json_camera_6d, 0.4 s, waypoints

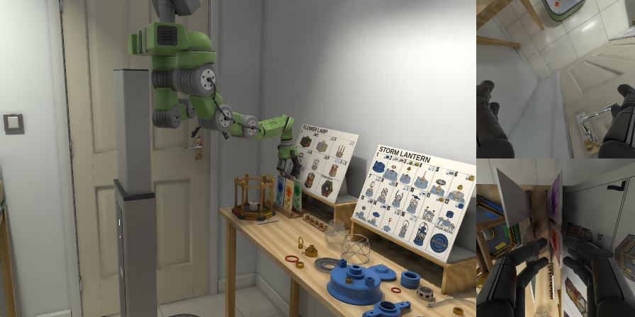R 250 81 1914, 12 96 26, 91 -21 37, 24, tips 18 -20 147, 18 20 146, -18 20 147, -18 -20 147. L -157 -113 2221, -2 98 20, -99 -4 13, 126, tips 18 96 131, 18 -96 133, -18 -97 133, -18 96 132. Base. Camera 1431, 2 -98 -20
{"right": {"position": [0.250, 0.081, 1.914], "rotation": [-0.406, -0.190, 0.894, 0.906, -0.212, 0.366], "gripper": 0.024, "thumb": [0.018, -0.020, 0.147], "index": [0.018, 0.020, 0.146], "middle": [-0.018, 0.020, 0.147], "ring": [-0.018, -0.020, 0.147]}, "left": {"position": [-0.157, -0.113, 2.221], "rotation": [-0.139, 0.195, -0.971, -0.990, -0.044, 0.133], "gripper": 0.126, "thumb": [0.018, 0.096, 0.131], "index": [0.018, -0.096, 0.133], "middle": [-0.018, -0.097, 0.133], "ring": [-0.018, 0.096, 0.132]}, "base": [0.000, 0.000, 0.000]}

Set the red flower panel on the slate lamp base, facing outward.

{"right": {"position": [0.249, 0.085, 1.915], "rotation": [-0.406, -0.191, 0.894, 0.906, -0.212, 0.366], "gripper": 0.024, "thumb": [0.018, -0.020, 0.146], "index": [0.018, 0.021, 0.147], "middle": [-0.018, 0.020, 0.147], "ring": [-0.018, -0.020, 0.147]}, "left": {"position": [-0.157, -0.113, 2.221], "rotation": [-0.139, 0.195, -0.971, -0.990, -0.044, 0.133], "gripper": 0.126, "thumb": [0.018, 0.096, 0.131], "index": [0.018, -0.097, 0.132], "middle": [-0.018, -0.097, 0.132], "ring": [-0.018, 0.097, 0.132]}, "base": [0.000, 0.000, 0.000]}
